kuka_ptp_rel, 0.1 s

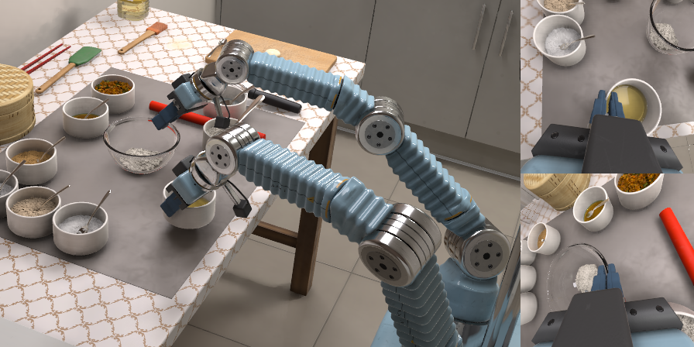R joints -26 46 -16 40 -8 58 25, 753 -75 72, 65 15 -75, -10 -96 -28, 6. L joints -18 11 -4 85 -20 55 2, 592 186 77, 55 -14 -82, -24 -97 0, 9. Torso joints 251. Camera 29 1337 1037, 27 -78 -56, -92 -38 9

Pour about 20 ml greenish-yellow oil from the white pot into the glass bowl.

R: GRIP(0.0)
L: PTP_REL {A1 0.04, A2 3.16, A3 0.67, A4 -6.36, A5 1.08, A6 3.26, A7 -1.86}
L: GRIP(0.1)
